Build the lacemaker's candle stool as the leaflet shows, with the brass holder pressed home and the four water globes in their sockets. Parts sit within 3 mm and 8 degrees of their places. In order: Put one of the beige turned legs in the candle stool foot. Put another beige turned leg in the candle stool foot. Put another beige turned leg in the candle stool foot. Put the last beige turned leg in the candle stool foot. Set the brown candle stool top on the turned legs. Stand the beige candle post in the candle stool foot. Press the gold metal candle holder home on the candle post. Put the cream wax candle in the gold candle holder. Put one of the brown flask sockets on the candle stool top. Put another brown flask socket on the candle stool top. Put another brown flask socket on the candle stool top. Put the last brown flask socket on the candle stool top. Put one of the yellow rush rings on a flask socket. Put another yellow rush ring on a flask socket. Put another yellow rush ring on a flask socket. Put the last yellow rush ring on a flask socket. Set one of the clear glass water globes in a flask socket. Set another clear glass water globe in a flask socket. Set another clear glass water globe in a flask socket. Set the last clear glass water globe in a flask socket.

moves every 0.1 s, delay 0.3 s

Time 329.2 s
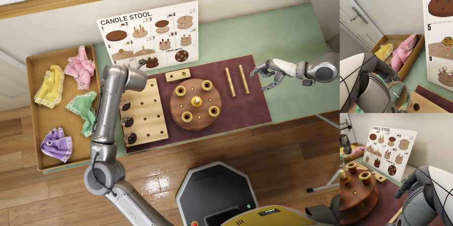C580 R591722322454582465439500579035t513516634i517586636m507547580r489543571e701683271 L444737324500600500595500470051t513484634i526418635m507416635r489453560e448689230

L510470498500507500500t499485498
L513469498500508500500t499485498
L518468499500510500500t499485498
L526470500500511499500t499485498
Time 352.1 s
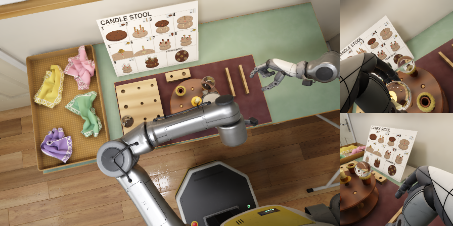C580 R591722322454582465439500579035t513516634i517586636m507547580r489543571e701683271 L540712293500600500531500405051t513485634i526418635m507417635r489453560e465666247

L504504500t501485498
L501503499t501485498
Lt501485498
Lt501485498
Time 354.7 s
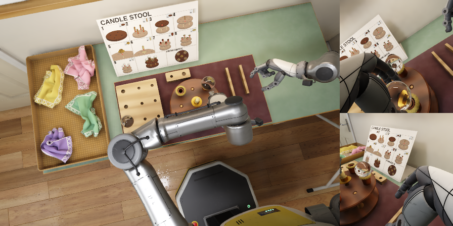C580 R591722322454582465439500579035t513516634i517586636m507547580r489543571e701683271 L546719294500600500531500405051t513485634i526418635m507417635r489453560e470671250

L499503498t501485498
L499502498t501485498
L499501499t501485498
Lt501485498
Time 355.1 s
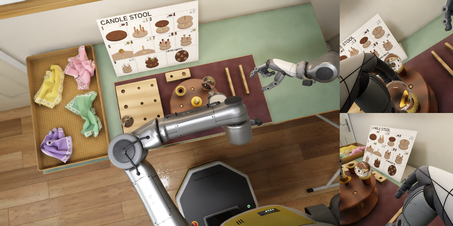C580 R591722322454582465439500579035t513516634i517586636m507547580r489543571e701683271 L547721294500600500531500405051t513485634i526418635m507417635r489453560e470671251

Lt501485498
Lt501485498
Lt501485498
L499500498t501485498
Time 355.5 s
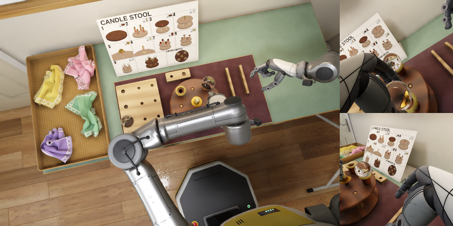C580 R591722322454582465439500579035t513516634i517586636m507547580r489543571e701683271 L546722294500600500531500405051t513485634i526418635m507417635r489453560e470672250

L499502498t501485498
L499502499t501485498
L500502499t501485498
L500503499t501485498
L500503498t501485498
L499502498t501485498
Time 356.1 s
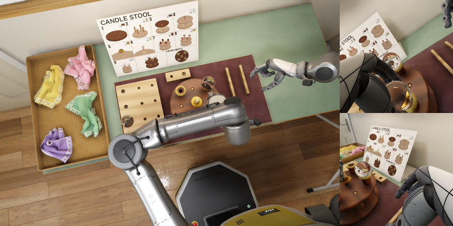C580 R591722322454582465439500579035t513516634i517586636m507547580r489543571e701683271 L546723294500600500531500405051t513485634i526418635m507417635r489453560e469673250

L499502498t501485498
L499503499t501485498
L500503499t501485498
L500502499t501485498
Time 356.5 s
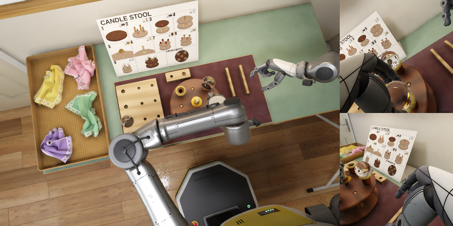C580 R591722322454582465439500579035t513516634i517586636m507547580r489543571e701683271 L546725294500600500531500405051t513485634i526418635m507417635r489453560e470673250

L499502498t501485498
L499501498t501485498
Lt501485498
Lt501485498
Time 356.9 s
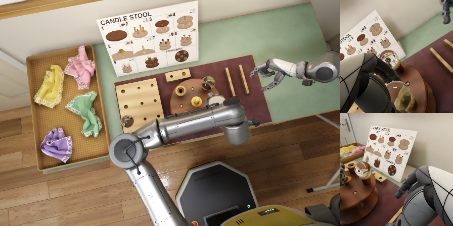C580 R591722322454582465439500579035t513516634i517586636m507547580r489543571e701683271 L547726294500600500531500405051t513485634i526418635m507417635r489453560e470674250

Lt501485498
Lt501489499i499506499m500506499
Lt500496500i500502500m500502500
Lt500501500i500499500m500499500
hold
Li500499500m500499500
Lt500501500i500499500m500499500
Lt500503500i500497500m500497500
Lt499506500i500492500m500493500r500501503
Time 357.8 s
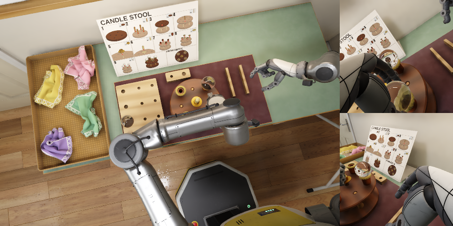C580 R591722322454582465439500579035t513516634i517586636m507547580r489543571e701683271 L546726294500600500531500405054t513486634i526417635m507416635r489453560e470675250

Lt499507500i500490500m500491500r500501506
Lt499504500r500501506
Lt500501500r500501506
Lr500502504
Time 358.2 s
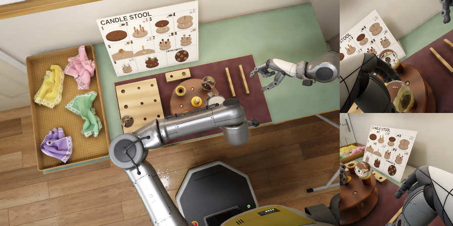C580 R591722322454582465439500579035t513516634i517586636m507547580r489543571e701683271 L546726294500600500531500405061t512489634i526413635m507412635r489454561e470675250

Lr500502503
Lr500501502
hold
hold
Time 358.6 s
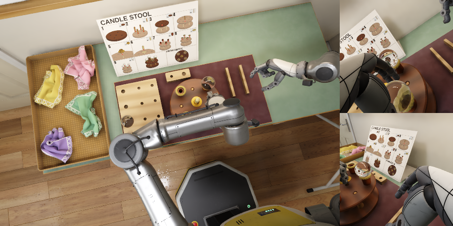C580 R591722322454582465439500579035t513516634i517586636m507547580r489543571e701683271 L546726294500600500531500405071t511493634i526406635m507405635r489456569e470675250

hold
L499497499
L499495499
L499490499
L500485498e500496501
L500480498
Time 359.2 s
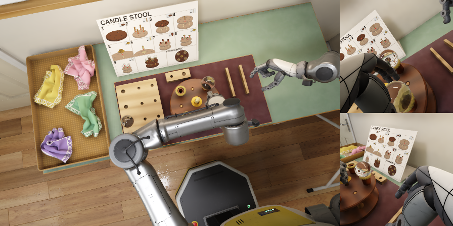C580 R591722322454582465439500579035t513516634i517586636m507547580r489543571e701683271 L546726294500600500531500405071t511493634i526406635m507405635r489457571e469674250

L498477498
L492474498
L486473498
L474481496
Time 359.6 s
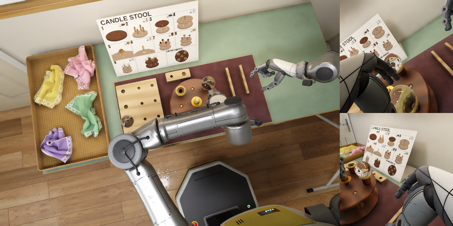C580 R591722322454582465439500579035t513516634i517586636m507547580r489543571e701683271 L547721294500600501531500405071t511493634i526406635m507405635r489457571e470672250

L464491495
L457498495500499500500
L457500495500497500500
L457499494500494500500
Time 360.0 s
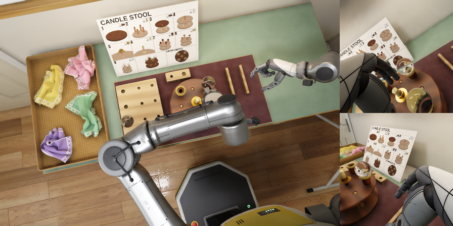C580 R591722322454582465439500579035t513516634i517586636m507547580r489543571e701683271 L539711293500600501531501405071t511493634i526406635m507405635r489457571e465666247

L458499494500491500500
L457500495500489500500e478504476
L457502496500488500500
L457505496500486501500
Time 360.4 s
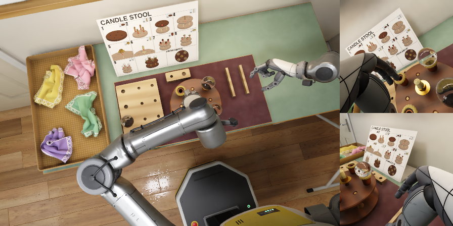C580 R591722322454582465439500579035t513516634i517586636m507547580r489543571e701683271 L521711291500600501537501407071t511493634i526406635m507405635r489457571e451665235

L458508496500484501500
L458507496500483500500
L458507496500483500500
L458506496500482501500
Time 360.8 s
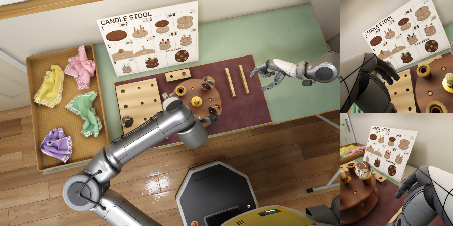C580 R591722322454582465439500579035t513516634i517586636m507547580r489543571e701682271 L503712290500600501554501416071t511493634i526406635m507405635r489457571e442666225

L458507496500482501500
L457507496500483500500
L457508496500483500500
L458508496500484501500
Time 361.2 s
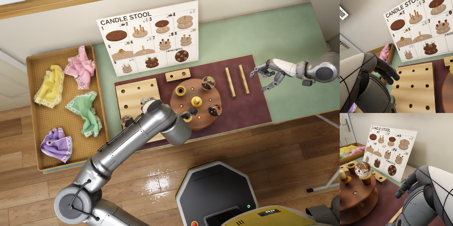C580 R591722322454582465439500579035t513516634i517586636m507547580r489543571e701682271 L485715288500600501573501432071t511493634i526406635m507405635r489457571e437667216

L459508496500485501500
L459509495500486501500
L461510496500487500500
L470518496500490500500
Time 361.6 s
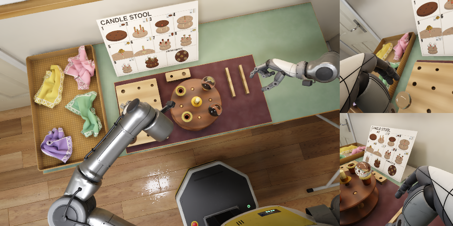C580 R591722322454582465439500579035t513516634i517586636m507547580r489543571e701682271 L468719287500600501587500451071t511493634i526406635m507405635r489457571e433667209

L480526497500492501500
L491530499500495501500
L498530500500497500500
L500529499
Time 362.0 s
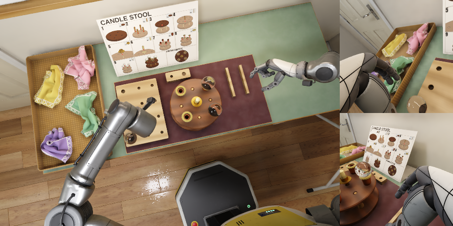C580 R591722322454582465439500579035t513516634i517586636m507547580r489543571e701682271 L454724286500600500594500465071t511493634i526406635m507405635r489457571e431669203

L500526499501499501500
L500524499
L500521499
L500519499
